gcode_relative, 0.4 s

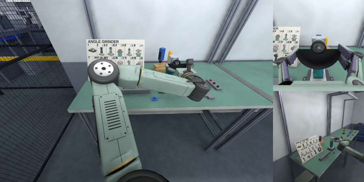R 829 -139 230, 98 18 0, 18 -98 0, 109. Base. Head 9 39. Camera 241 13 482, 77 12 -63, 15 -99 0

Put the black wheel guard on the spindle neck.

G91 G1 X8.3 Y1.5 Z-0.8 A0.0 B0.3 C-0.3 S99.6
